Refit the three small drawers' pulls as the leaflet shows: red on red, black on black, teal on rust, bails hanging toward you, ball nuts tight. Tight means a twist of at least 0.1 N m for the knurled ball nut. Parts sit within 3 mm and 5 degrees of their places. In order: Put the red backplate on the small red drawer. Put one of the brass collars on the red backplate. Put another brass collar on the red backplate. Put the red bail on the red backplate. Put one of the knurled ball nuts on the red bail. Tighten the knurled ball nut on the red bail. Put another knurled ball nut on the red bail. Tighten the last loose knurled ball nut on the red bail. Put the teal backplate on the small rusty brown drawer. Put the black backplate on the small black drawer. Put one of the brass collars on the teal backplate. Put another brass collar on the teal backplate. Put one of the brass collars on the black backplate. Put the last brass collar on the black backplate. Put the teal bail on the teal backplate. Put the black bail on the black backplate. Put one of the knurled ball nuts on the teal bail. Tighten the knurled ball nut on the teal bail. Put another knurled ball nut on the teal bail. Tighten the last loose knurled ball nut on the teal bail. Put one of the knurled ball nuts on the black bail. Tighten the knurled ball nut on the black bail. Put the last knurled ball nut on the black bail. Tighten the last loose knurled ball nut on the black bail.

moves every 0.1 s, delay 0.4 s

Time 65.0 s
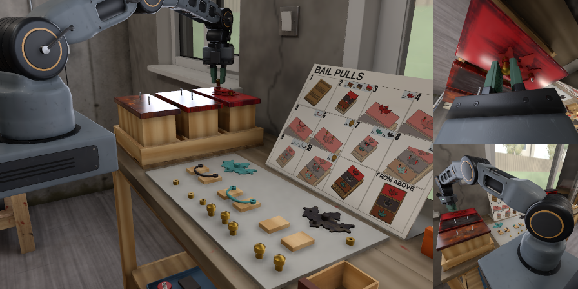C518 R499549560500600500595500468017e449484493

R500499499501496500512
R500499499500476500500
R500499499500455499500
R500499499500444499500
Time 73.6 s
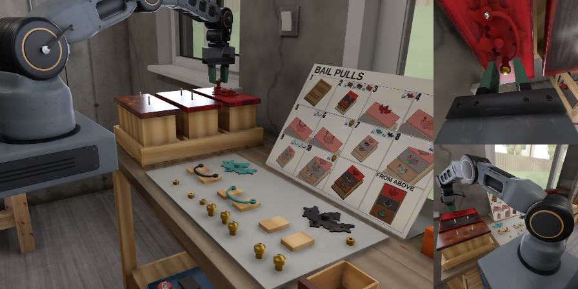C518 R499549560500600500413500450029e449483493

R501500500500438500471
R500499499500438500500
R500499499500442500500
R500500500500463500500
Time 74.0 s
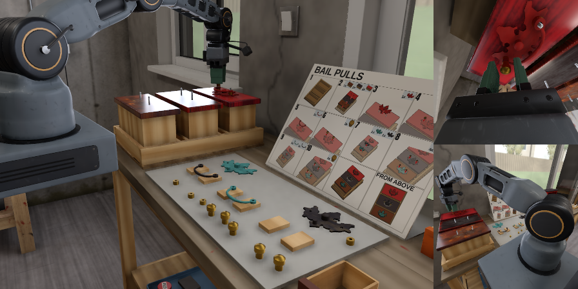C518 R499549560500600500474500403029e449483493

R500500500500486500500
hold
hold
hold
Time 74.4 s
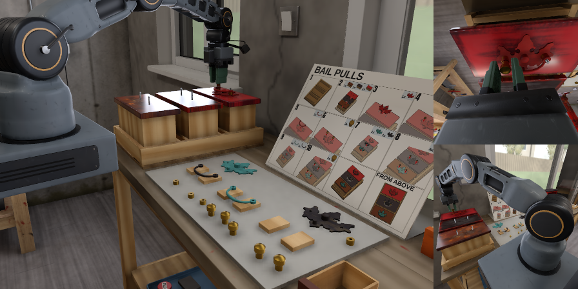C518 R499549560500600500564500423019e449482493

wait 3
R500501500
hold
hold
R500501500500525500500
R500501501500550500500
R501501501500562500500
R501501500500562500500
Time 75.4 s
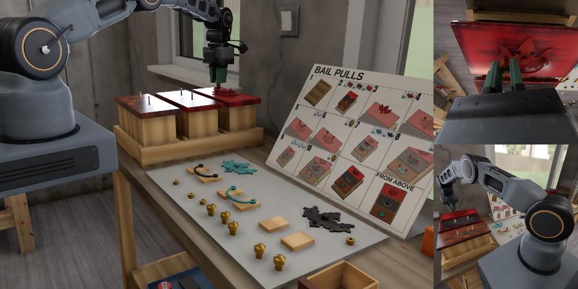C518 R499549560500600500568500426017e449483493

R501501500500563500500
R501501500500564500500
R501501500500562500500
R501501500500562500500
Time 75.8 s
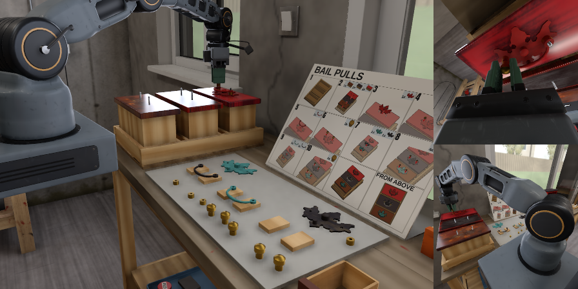C518 R499549560500600500507500400017e449483493

R500501500500562500500
R500501499500562500500
R500501499500562500500
R500502499500562500500
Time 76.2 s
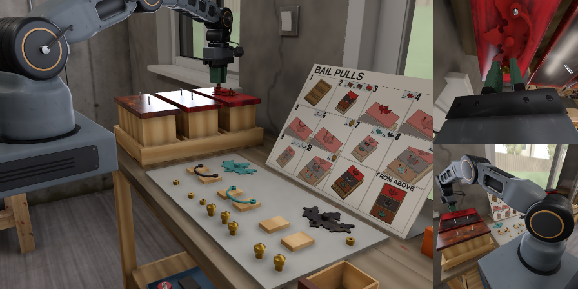C518 R499549560500600500426500433017e449483493

R500502499500563500500
R500502499500562500500
R500501499500561500500
R499501499500562501500
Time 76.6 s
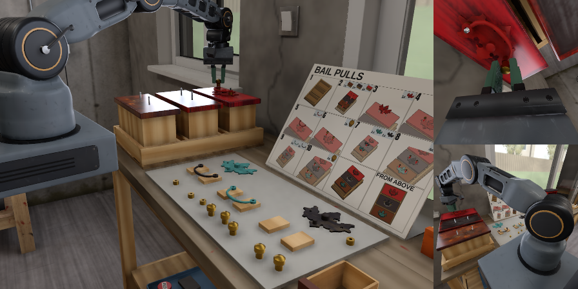C518 R499549560500600500401500516017e449483493

R499501499500563501500
R499501499500563500500
R499501500500562500500
R499501500500563500500
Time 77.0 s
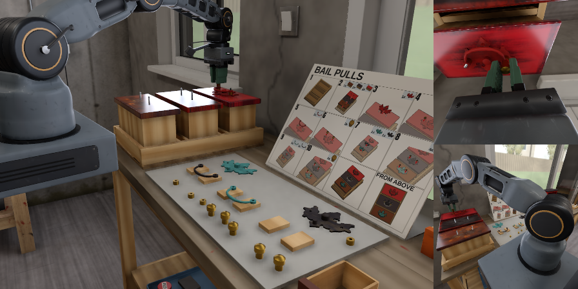C518 R499549560500600500451500587017e449483493

R499501500500562501500
R499501500500562501515
R499501501500562500512
R500501501500554500500
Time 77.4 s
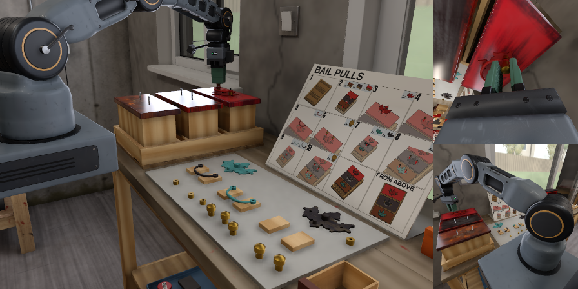C518 R499549560500600500528500596017e449483493

R500501501500512500500
R500501501500467500500
R500500500500443500500
R500499499501437500500
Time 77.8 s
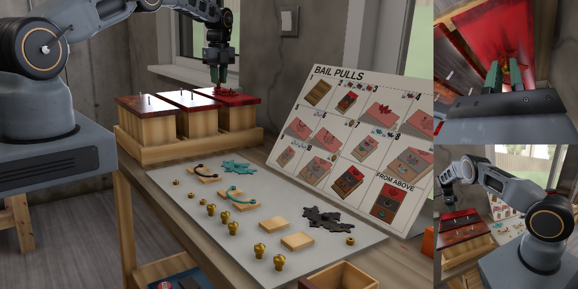C518 R499549560500600500596500528017e449483493

R500499499500437500500
R500500500500438500500
R500500500500438500500
R500500500500437500500
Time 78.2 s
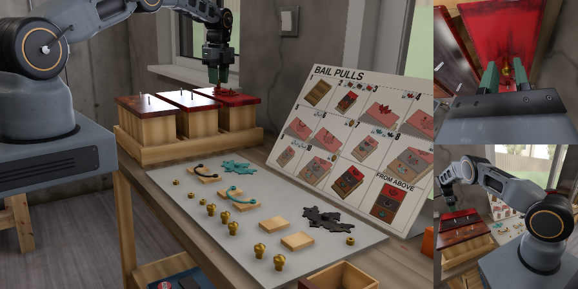C518 R499549560500600500574500567029e449483493

R500499500500438500500
R500500500500438500500
R500500500500438500500
R500500500500437500500
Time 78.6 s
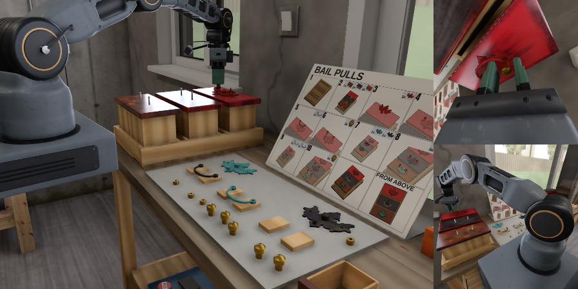C518 R499549560500600500493500600029e449483493

R500500500500438500500
R500501499500438500500
R500500499500438500500
R500500500500437499500
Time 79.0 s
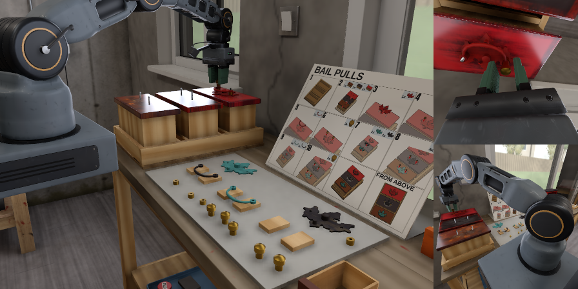C518 R499549560500600500417500556029e449483493

R500500501500438499500
R500500501500438500500
R500500500500438500500
R500500499500437500500
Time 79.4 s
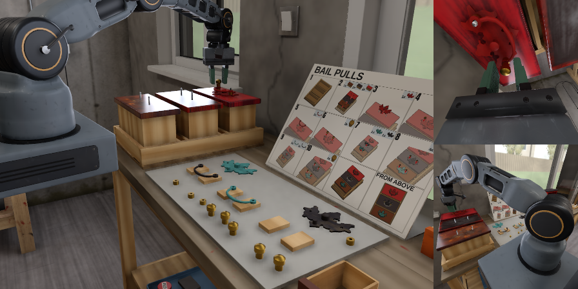C518 R499549559500600500404500471029e449483493

R500500499500439500500
R500500500500438500471
R500500500500438500500
R500500500500442500500
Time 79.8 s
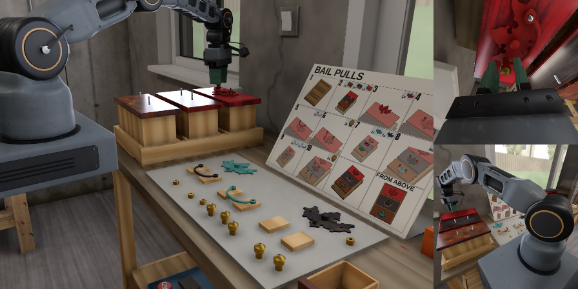C518 R499549560500600500463500407029e449483493

R500500500500463500500
R500500500500485500500
hold
hold
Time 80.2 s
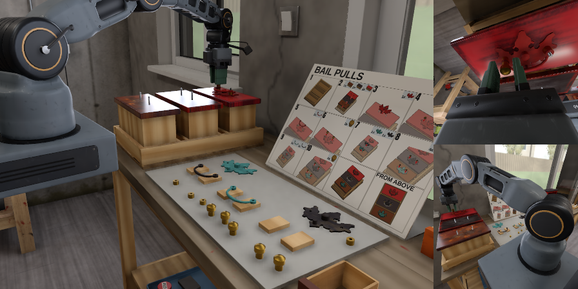C518 R499549560500600500540500408027e449483493

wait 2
R500500500500525500500
R500500500500550500500
R501500500500562500500
R501500500500562500500
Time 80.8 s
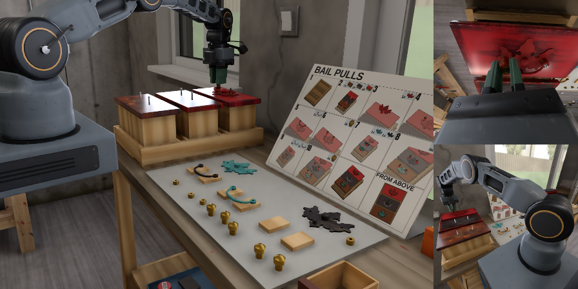C518 R499549560500600500568500427017e449483493

R501500500500562500500
R501500500500562500500
R501500500500562500500
R501500500500563500500
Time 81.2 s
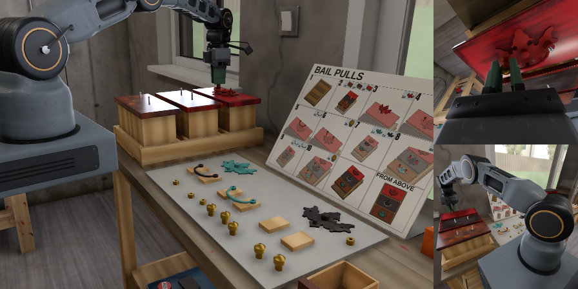C518 R499549560500600500528500404017e449483493

R501500500500562500500
R500500500500561500500
R500500500500562500500
R500500499500563500500
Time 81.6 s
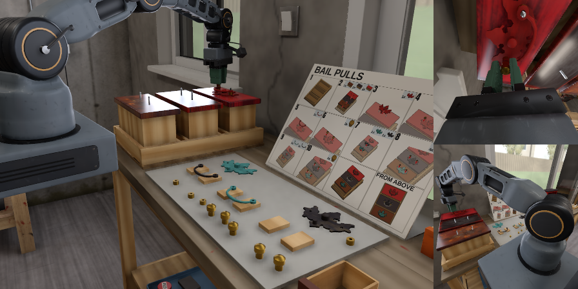C518 R499549560500600500443500418017e449483493

R500500499500562500500
R500500499500562500500
R500500499500562500500
R500500500500562500500
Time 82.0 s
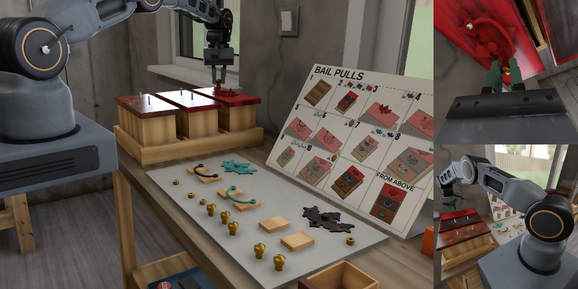C518 R499549560500600500400500505017e449483493

R499500500500562500500
R499500500500562500500
R499500500500563500500
R499500500500561501500
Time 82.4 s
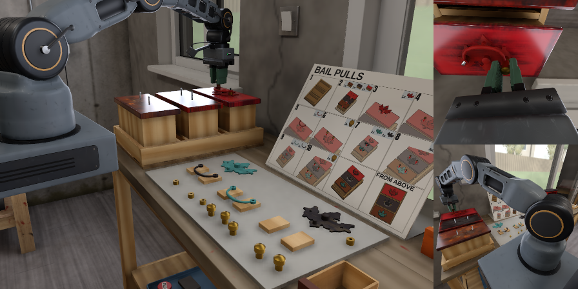C518 R499549560500600500442500582017e449483493

R499500500501562500500
R499500501501562500515
R500500501500562500512
R500500501500555500500
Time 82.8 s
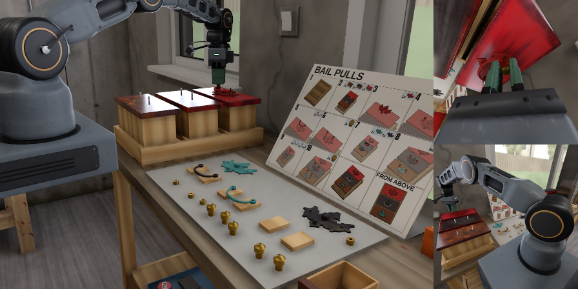C518 R499549560500600500528500596017e449483493

R500500501500512500500
R500500500500467500500
R500500499500442500500
R500500499500438500500
